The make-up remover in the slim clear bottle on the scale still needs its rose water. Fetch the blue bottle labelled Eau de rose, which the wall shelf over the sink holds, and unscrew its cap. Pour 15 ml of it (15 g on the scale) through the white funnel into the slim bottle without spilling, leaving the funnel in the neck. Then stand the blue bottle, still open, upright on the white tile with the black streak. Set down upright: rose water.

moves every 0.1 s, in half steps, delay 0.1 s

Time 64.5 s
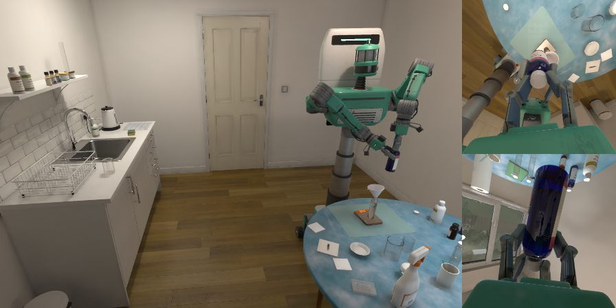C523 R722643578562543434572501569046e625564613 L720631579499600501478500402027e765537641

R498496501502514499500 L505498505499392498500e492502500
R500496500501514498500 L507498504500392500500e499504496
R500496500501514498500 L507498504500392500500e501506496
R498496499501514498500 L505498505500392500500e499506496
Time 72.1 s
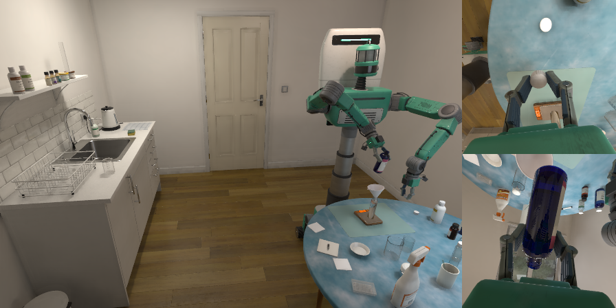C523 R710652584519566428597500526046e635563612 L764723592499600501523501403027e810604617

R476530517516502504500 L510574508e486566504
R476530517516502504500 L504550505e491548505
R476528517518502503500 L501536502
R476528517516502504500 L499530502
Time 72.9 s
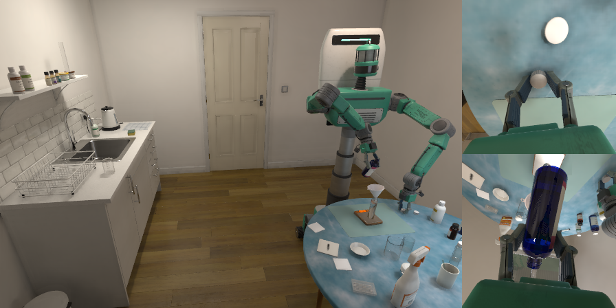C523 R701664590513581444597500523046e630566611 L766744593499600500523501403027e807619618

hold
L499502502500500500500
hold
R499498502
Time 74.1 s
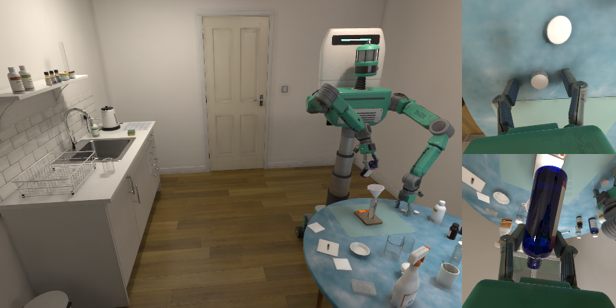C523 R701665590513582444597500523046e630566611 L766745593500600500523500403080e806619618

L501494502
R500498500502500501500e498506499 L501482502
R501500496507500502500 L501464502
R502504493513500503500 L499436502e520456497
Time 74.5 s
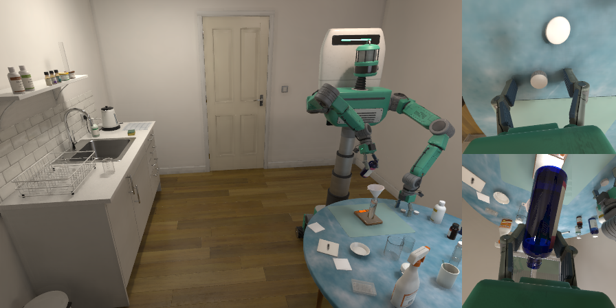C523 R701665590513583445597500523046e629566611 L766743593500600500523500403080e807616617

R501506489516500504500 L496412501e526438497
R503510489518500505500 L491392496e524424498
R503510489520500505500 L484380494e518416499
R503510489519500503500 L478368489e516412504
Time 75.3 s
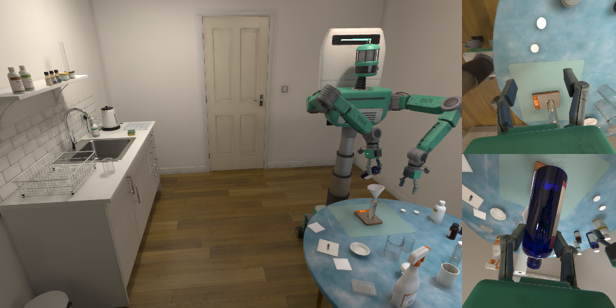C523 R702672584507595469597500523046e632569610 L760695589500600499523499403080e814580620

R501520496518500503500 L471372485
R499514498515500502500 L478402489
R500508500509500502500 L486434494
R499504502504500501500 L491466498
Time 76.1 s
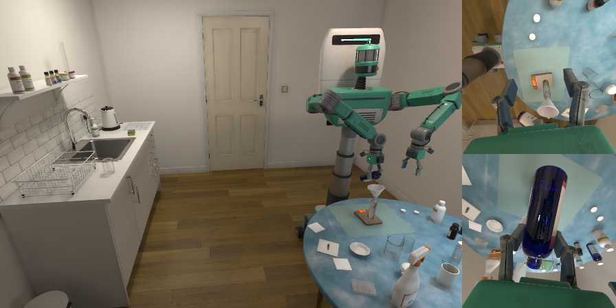C523 R702677583504598481597500523046e633573608 L754669585500600500523500403080e814568623

hold
R497496503
L501498502
hold
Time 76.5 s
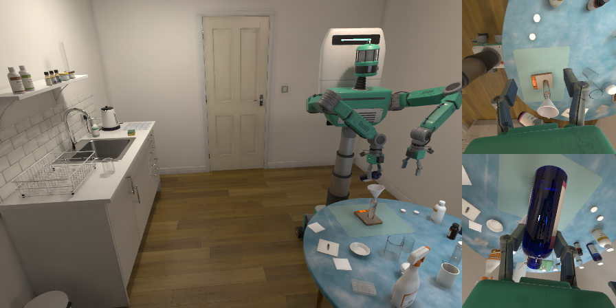C523 R702677583504598481597500523046e633573608 L754669585500600500523500403080e814568623

hold
hold
hold
hold
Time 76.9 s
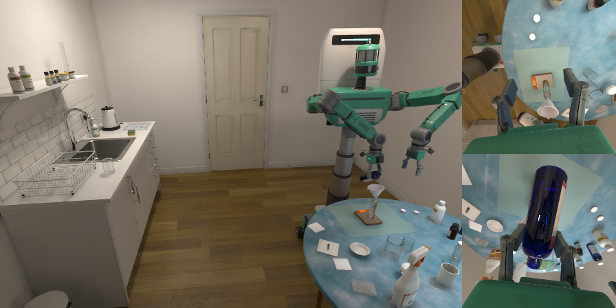C523 R702677583504598481597500523046e633573608 L754670585500600500523500403080e815568623

hold
R498516509516500504500
R498532515529500507500
R499528513535500507500
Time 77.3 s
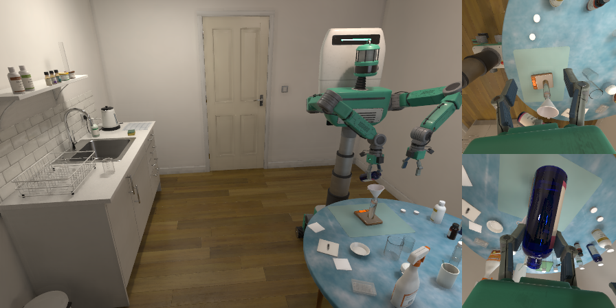C523 R702680584502599489597501523046e634578607 L754669586500600500523500403080e815568623

R498512509535502507500
R498504507535502507500
R500500506531500506500 L499496504
R499498504520500505500
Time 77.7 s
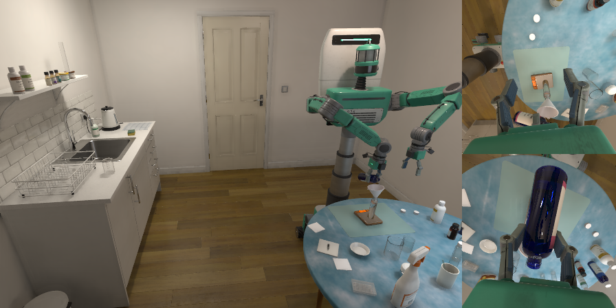C523 R702683586497599514597500523046e636587605 L754669585500600500523500403080e815568623

R499498502507500502500
hold
R499496504
hold
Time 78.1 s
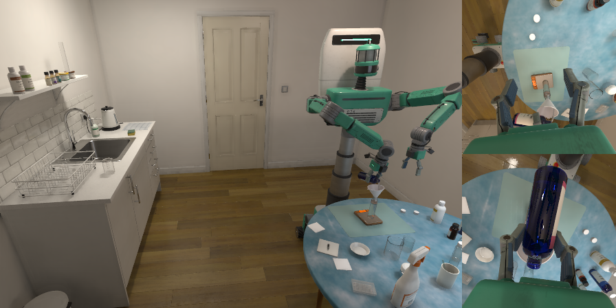C523 R702683586495598520597500523046e637588605 L754669585500600500523500403080e815568623

R499496502498500501500
R500494500487500497500
R500492500476500494500
R498490501469500494500
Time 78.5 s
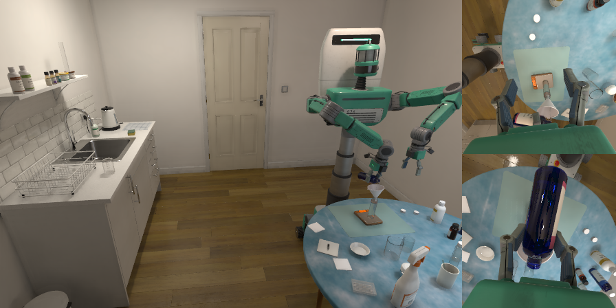C523 R702683585496599513597500523046e635585605 L754670585500600500523500403080e815568623

R498490501471500493500
R500490500482500495500
hold
hold
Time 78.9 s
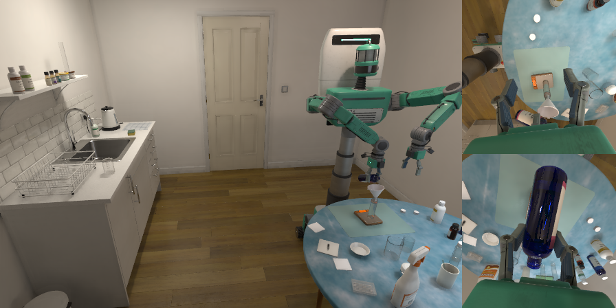C523 R702682585501600496597500523046e634580606 L754669586500600500523500403080e815568623

hold
hold
hold
hold
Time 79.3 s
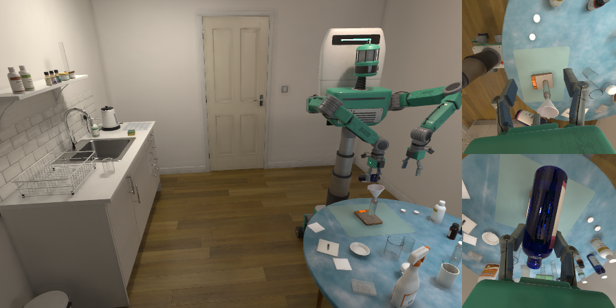C523 R702682585501600497597500523046e634580606 L754669585500600500523500403080e815568623

hold
hold
hold
hold
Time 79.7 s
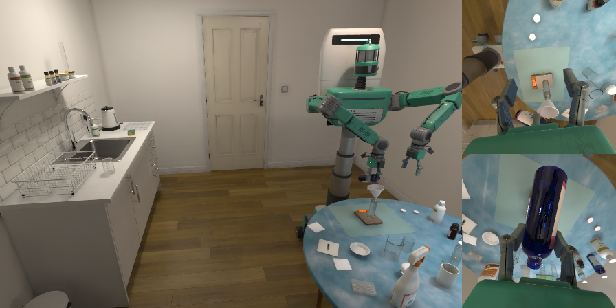C523 R702682585501600497597500523046e634580606 L754669585500600500523500403080e815568623

hold
R497500505516498504500
R495504505531498508500
R497504505538500508500
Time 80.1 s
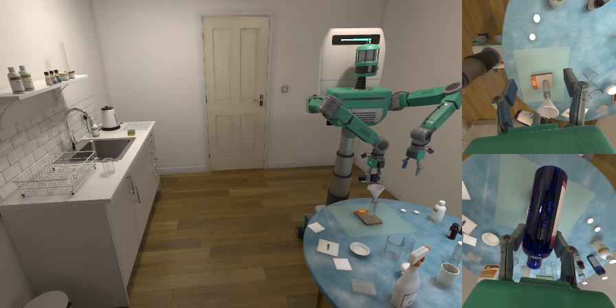C523 R702683585498600504597501524046e635584606 L754669586500600500523500403080e815568623

R499500504535500507500
R499498504522500504500
hold
R499496504
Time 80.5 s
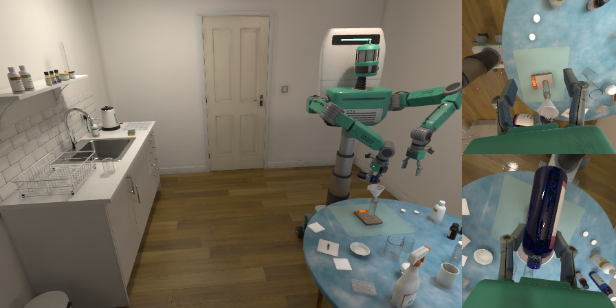C523 R702684586494597524597500523046e637590605 L754670585500600500523500403080e815568623

hold
hold
hold
hold
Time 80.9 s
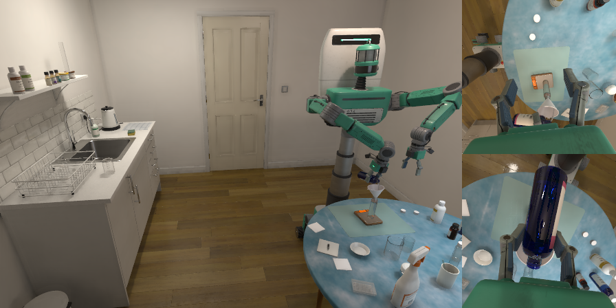C523 R702684586494597524597500523046e637590605 L754669585500600500523500403080e815568623

hold
hold
hold
hold
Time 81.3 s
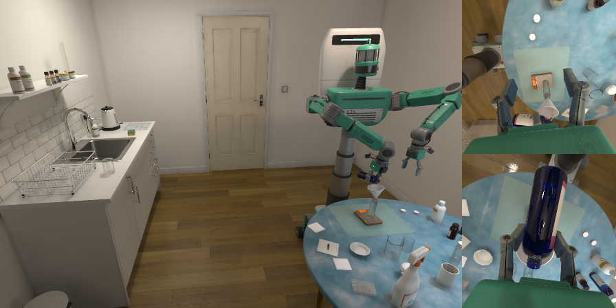C523 R702684586494597524597500523046e637590605 L754669585500600500523500403080e815568623

hold
hold
R499496502498500499500
R498494501484500496500
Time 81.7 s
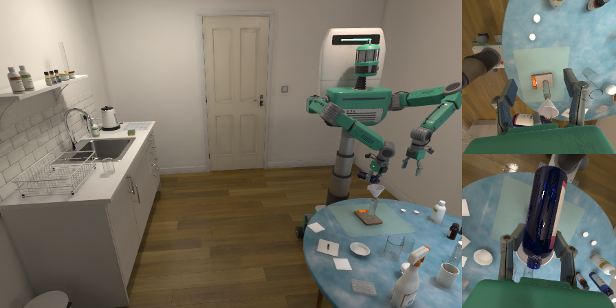C523 R702684586494597524597500523046e637589605 L754669585500600500523500403080e815568623

R500494500471500493500
R500490500465500493500e496454507
R500488500467500492500
R501488502480498495500
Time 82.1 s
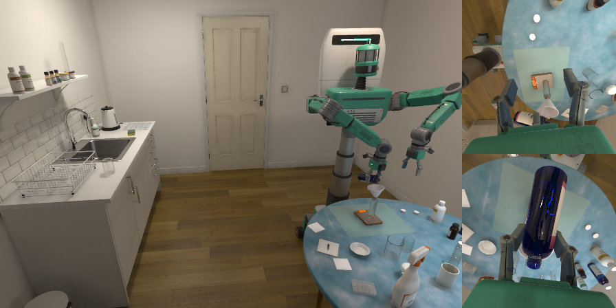C523 R702683585499600503597501523046e635580606 L754669585500600500523500403080e815568623

hold
R498496501500500500500
hold
hold
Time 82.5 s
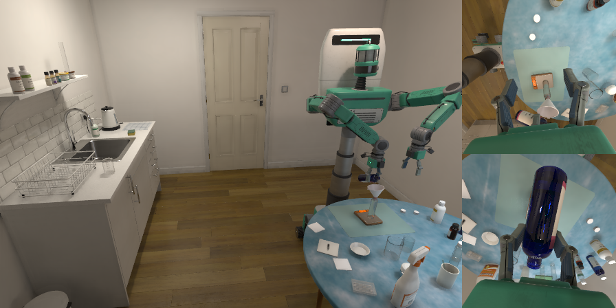C523 R702682585500600497597500524046e635579607 L754669585500600500523500403080e815568623

hold
hold
hold
hold
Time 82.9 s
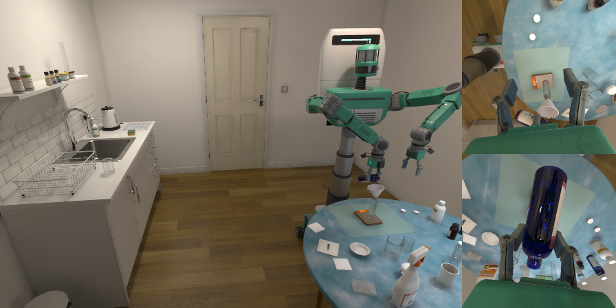C523 R702682585500600497597500524046e635579607 L754669585500600500523500403080e815568623

hold
hold
hold
hold
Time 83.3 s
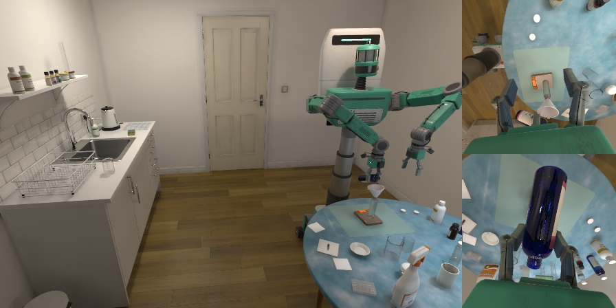C523 R702682585500600497597500524046e635579607 L754669585500600500523500403080e815568623

hold
R499488502491500498500
R499478504482500497500
R497462503471500493500
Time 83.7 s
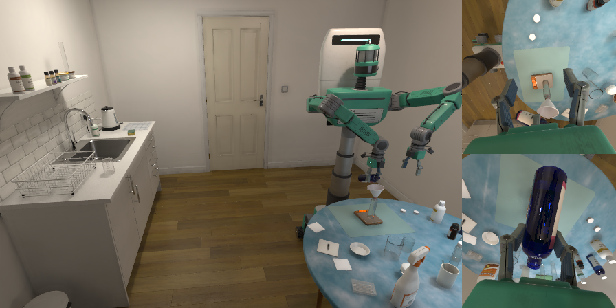C523 R702681585501600493597500524046e635576607 L754670585500600500523500403080e815568623

R489454499460502490500
R467458484456502489500
R441470466458500489500e446478515
R414484445460500490500e414510511
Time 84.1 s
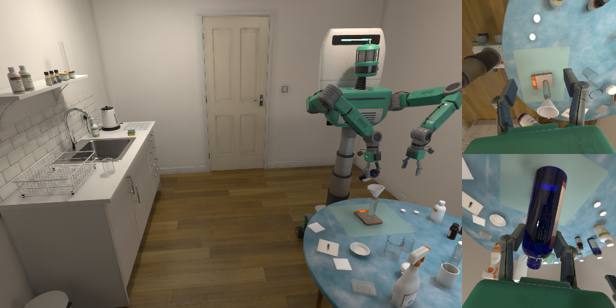C523 R698673582508593465597500523046e629565611 L754669586500600500523500403080e815568623

R396498431461500492500e397534511
R393514426463502494500
R398524424467504494500
R405534424472506495500
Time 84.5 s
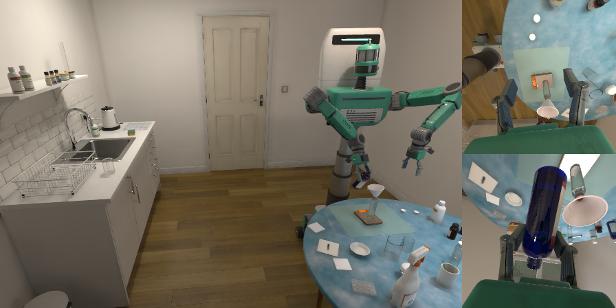C523 R677675567513580441598500522046e608574614 L754669585500600500523500403080e815568623

R409542423474508497500
R412546422477508498500e445580513
R412548422477508498500
R410546423477508498500
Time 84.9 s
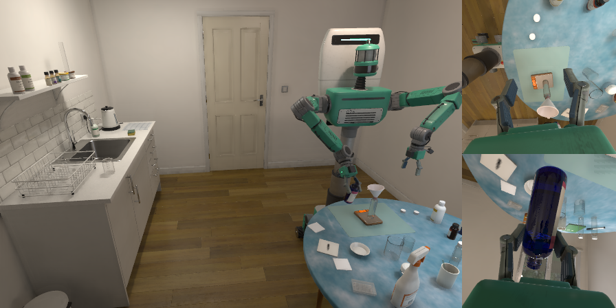C523 R658685550512568427599501517046e596590617 L754670585500600500523500403080e815569623

R410544421477508498500
R412544422477508498500
R412546422477508498500
R418548427477508498500
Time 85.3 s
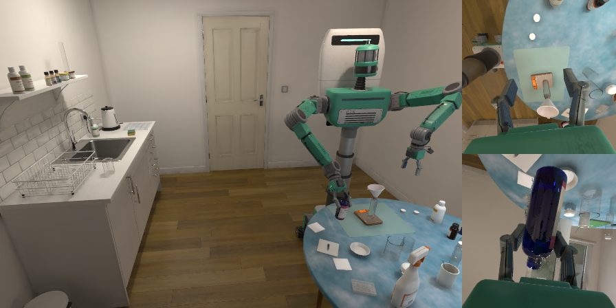C523 R639695533509554416599500511046e592606619 L754669585500600500523500403080e815568623

R426550435481508497500
R446560455485506500500
R470568475492502500500e536590505
R490570492e539584506
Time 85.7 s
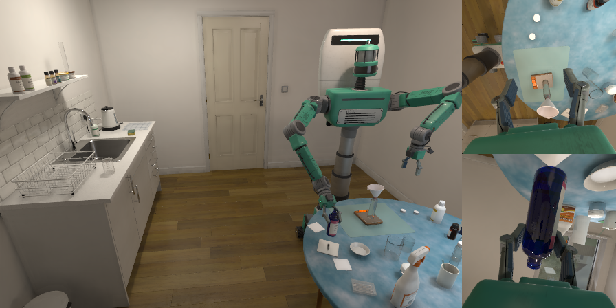C523 R625708520506544410600500506046e596624621 L754669585500600500523500403080e815568623

R498562501498502501500
R503546503
R505528503
R505514503
